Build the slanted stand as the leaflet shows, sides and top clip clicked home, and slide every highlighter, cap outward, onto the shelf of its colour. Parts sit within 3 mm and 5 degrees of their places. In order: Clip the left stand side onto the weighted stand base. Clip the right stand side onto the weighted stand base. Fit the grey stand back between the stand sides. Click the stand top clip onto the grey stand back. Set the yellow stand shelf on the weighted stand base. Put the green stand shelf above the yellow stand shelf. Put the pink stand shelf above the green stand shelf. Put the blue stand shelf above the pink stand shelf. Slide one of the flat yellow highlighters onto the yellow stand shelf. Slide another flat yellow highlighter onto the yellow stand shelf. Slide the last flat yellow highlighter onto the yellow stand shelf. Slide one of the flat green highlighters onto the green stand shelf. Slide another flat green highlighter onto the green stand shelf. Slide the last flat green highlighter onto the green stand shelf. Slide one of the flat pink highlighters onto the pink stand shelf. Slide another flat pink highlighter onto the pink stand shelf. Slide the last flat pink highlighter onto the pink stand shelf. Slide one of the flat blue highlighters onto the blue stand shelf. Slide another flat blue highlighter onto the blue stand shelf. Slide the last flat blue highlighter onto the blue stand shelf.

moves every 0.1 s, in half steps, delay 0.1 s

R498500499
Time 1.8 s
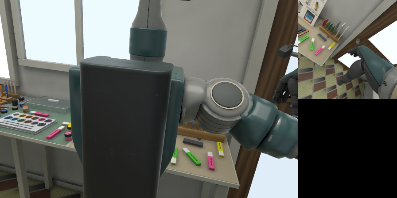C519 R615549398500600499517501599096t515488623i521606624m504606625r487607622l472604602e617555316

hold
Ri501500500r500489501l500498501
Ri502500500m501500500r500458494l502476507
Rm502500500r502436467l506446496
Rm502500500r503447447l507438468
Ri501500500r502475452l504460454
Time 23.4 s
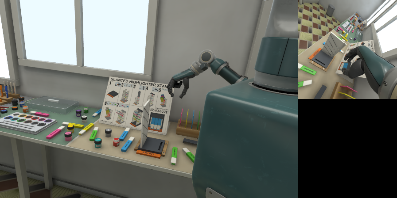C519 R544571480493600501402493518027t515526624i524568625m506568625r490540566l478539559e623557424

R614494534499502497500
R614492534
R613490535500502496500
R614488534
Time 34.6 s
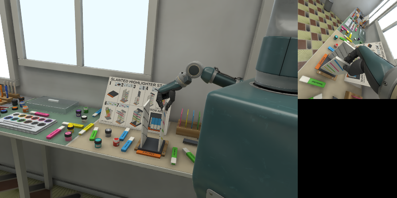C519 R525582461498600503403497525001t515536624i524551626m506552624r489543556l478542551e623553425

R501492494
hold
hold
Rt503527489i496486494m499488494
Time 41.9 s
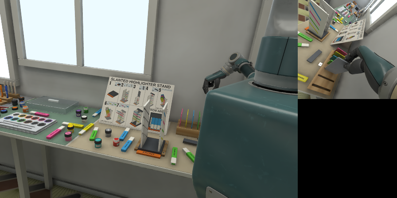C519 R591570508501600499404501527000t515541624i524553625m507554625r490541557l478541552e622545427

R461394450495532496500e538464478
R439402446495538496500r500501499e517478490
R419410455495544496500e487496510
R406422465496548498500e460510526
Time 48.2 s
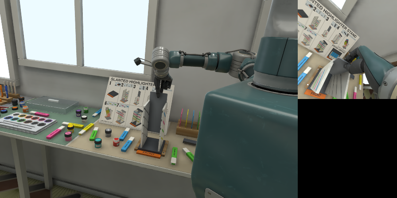C519 R518575475502600507525492596000t515541624i524553625m507554625r490543556l478542551e594523437

R501540498503500499500e497514503
R501534498e499512502
R501520498
hold
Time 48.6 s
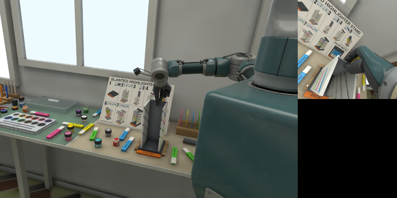C519 R518583475503600508525491596000t515541624i524553625m507554625r490543556l478542551e594525438

hold
R501498498t506535480i495480490m498482489
Rt502513495i498493497m499493497
Rt500499500i500501500m500501500
Rt500499500
R501498498t500499499i500502500m500502500
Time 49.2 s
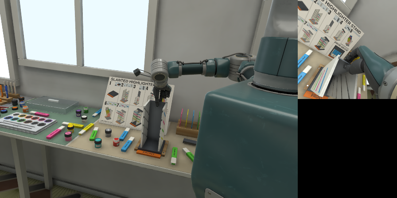C519 R518583475502600508525491596001t515538624i524554625m506554625r490543556l478542551e594525438

Rt500500499i500503500m500503500
Rt500496499i500506500m500506500r500499501l500499501
Rt500491500i500510500m500510500r500499502
Rt501490500i500508500m500507500r500498506l500499504
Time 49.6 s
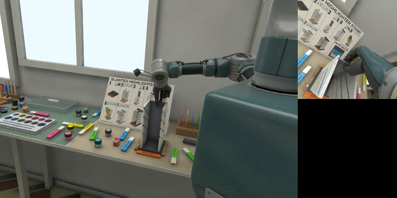C519 R518583475503600508525491596009t515535624i524558625m506559625r490542556l478541551e594525438

Rt501494500r500499504l501499504
R500492496t500504500i500497500m500497500r500499508l501498508
R500468496m500496500
R504440495t500497500i500504500m500505500r500500502l500500502
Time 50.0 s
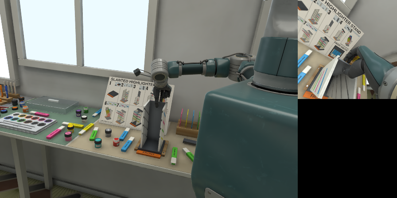C519 R518582475503600508525491596018t515530624i524563625m506563625r490540563l478539557e594524438

R534430493497500501500t500489500i500512500m500512500r500500502l500500501
R568442491493500501500t500485500i500516500m500515500
R596486495491500500500i500511500l501500501
R607532500493500501500
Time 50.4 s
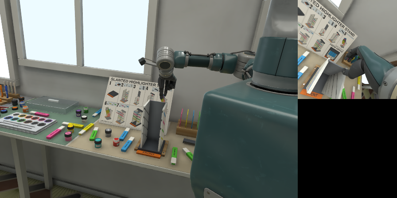C519 R528569474502600505525494597039t515520624i524574625m506574625r490540566l478539559e607524434

R601570504493500501500
R587590506496502500500
R577598508497504501500
R573602509499506502500
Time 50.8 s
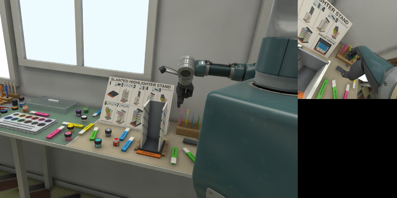C519 R549585476501600501526499597046t515517624i524577625m506577625r490540566l479539560e624533427

R573604509500508500500
R571604508500508500500
R566602505502506501500
R557594504502506501500
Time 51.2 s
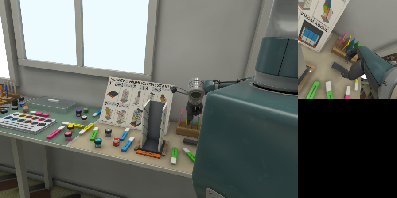C519 R564608478500600500531500595046t515516624i524577625m506577625r490540566l479539560e632537422

R539574502
R521552498500502500500
R508528497
R503510497
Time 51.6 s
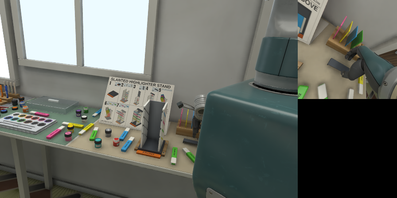C519 R572623478500600500533500594046t515516624i524577625m506577625r490540566l479539560e632538421

R501500498
hold
hold
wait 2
R500496500
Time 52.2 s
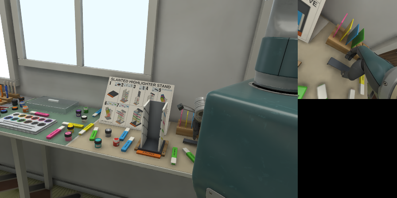C519 R572624479500600500533500594046t515516624i524577625m506577625r490540566l479539560e632538421

hold
hold
hold
R496522494
R493542492502498501500
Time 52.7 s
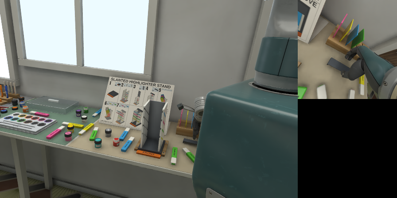C519 R572624479500600500533500594046t515516624i524577625m506577625r490540566l479539560e631538422

R495548496
R499542497500498500500
R501524498
hold
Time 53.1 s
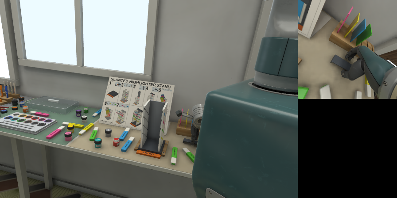C519 R571634478500600500532500595046t515516624i524577625m506577625r490540566l479539560e627539425

hold
R502498496t500503500i500497500m500498500
Rt500505500i500495500m500496500
R499500497m500496500
Rt500504500i500495500m500496500
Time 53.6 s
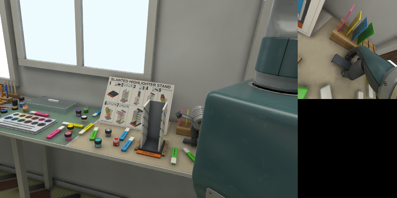C519 R571634478500600500532500595040t515520624i524574625m506574625r490540566l479539560e627539425

Rt500503500i500495500m500496500
Rt500503500i500495500m500496500
Ri500495500m500496500
Rt500503500i500495500m500496500
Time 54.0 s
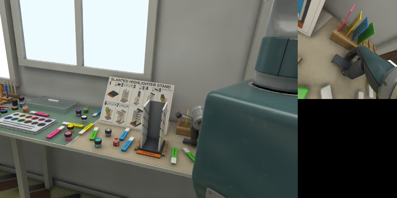C519 R571634478500600500532500595031t515523624i524569625m506570625r490540566l479539560e627539425

Rt500499500i500500499m500496500
Ri500501500m500495500
Rt500504500i500497500m500499500r500500499
Rt501510499i499495500m500499499r500500497l500500498
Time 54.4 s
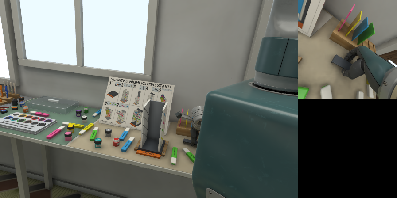C519 R571634478500600500532500595031t515521624i524568625m506566625r490540566l479539560e627539425

Rt501511498i499494499m500499499l501500497
Rt501511498i499494499m500496499r500500497
Rt501509498r500500497l501501497
Rr500500497
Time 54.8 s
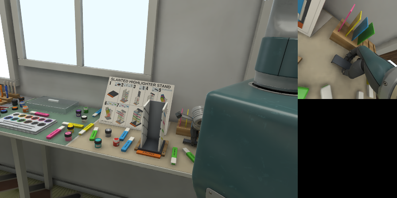C519 R571634478500600500532500595028t515524624i524567626m507567625r490540564l479539557e627539425

Rr500500497l500500498
Rr500500497l500500498
hold
Rt500509498r500501497l500501498
R502500496
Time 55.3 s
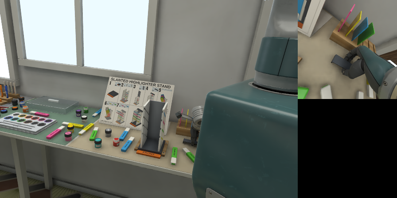C519 R571634478500600500532500595028t515524624i524566626m507567626r490541558l479540553e627539425

hold
Rr500501498l500501498
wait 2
R499468497r500502499
R496432498
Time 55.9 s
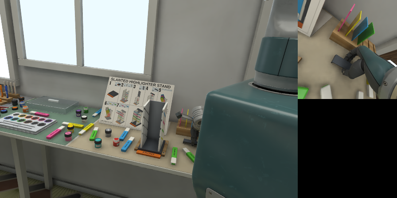C519 R571632478500600500532500595028t514523624i524566626m507567626r490542556l478541551e628539424

R480404500499500502500
R463392505
R445386515498498504500
R435386519496498505500
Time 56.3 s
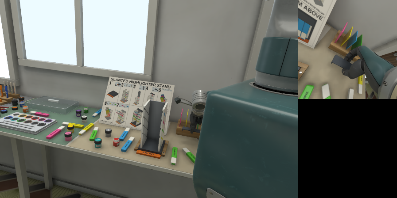C519 R566613480499600500532501595028t514523624i524566626m507567626r490543556l478541551e631537422

R432386520496498505500
R428388518
R425390515498498504500e445470530
R422392509498496504500e440460530
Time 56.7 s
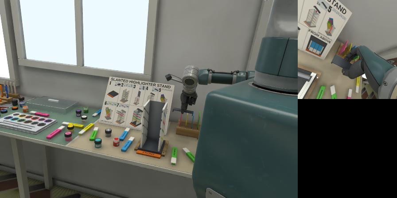C519 R548586485496600497530504595028t514523624i524566626m507567626r490543556l478541551e620533429

R416398497500496500500t502509498m499495498e431462531
R409412479502494496500
R402440459504492495500
R407472443505494494500
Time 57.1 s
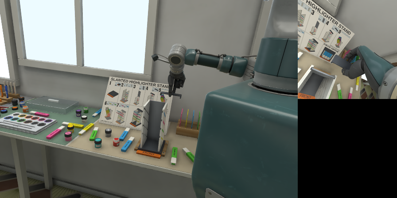C519 R531569483497600497527503596028t515523624i524566626m506566625r490543556l478541551e609526434

R431502449504496495500
R458522466503496497500
R483520484
R495508491
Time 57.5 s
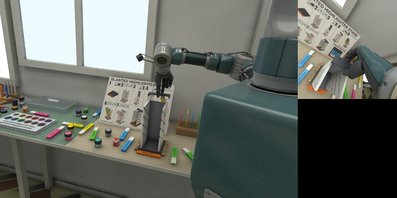C519 R518570474500600500524500597028t515523624i524566626m506566625r490543556l478541551e596524437

hold
hold
hold
R493508497497500492500
R486518496495500487500e467494505
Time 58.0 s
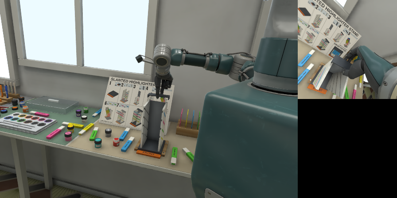C519 R518571474501600500524500597028t515523624i524566626m506566625r490543556l478541551e594525438

R489522495499500488500t500509499i500494498m500497499
R497518497500500496500
R506512496500500500500
R508504497501500503500
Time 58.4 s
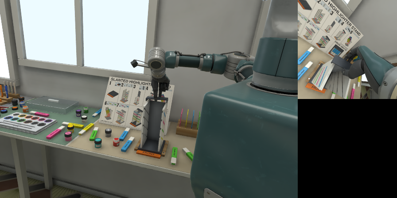C519 R517575474507600498524500597028t514523625i524565625m506566625r490543556l478541551e591525438

R504502495502500505500
R502502496501500507500
R502504496503500508500
R502504496503500508500
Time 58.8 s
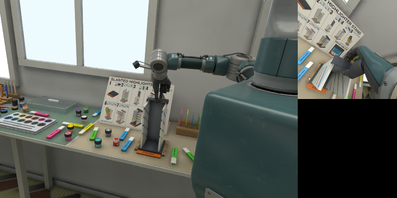C519 R517576474503600499524500597028t514523625i524565625m506566625r490543556l478541551e594526438

hold
hold
hold
R501498498500504500500
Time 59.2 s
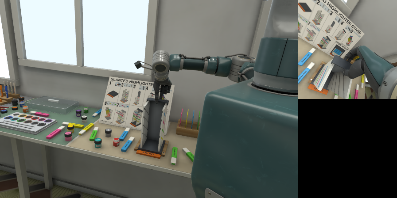C519 R517577474500600500524500597028t514523625i524565625m506566625r490543556l478541551e595526438

R501498498500506500500
R501498498500506500500
hold
hold
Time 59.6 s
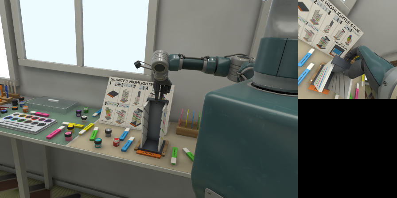C519 R518577474500600500527500596028t514523625i524565625m506566625r490543556l478541551e594526438

Rt501508498i499496499
Rt500503500i500499500m500499500
Rt500499500i500501500m500501500
Rt500499500i500501500m500502500
Rt500498500i500502500m500502500
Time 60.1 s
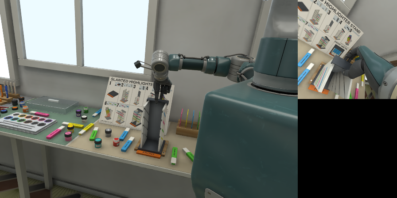C519 R518577474500600500527500596030t514521625i524566626m506567625r490543556l478541551e594526438

Rt500498500i500503500m500503500
Rt500495500i500507500m500506500r500499501l500499501
Rt501495500i500509500m500507500r500499502
Rt501497500m500506500r500498506l500499504
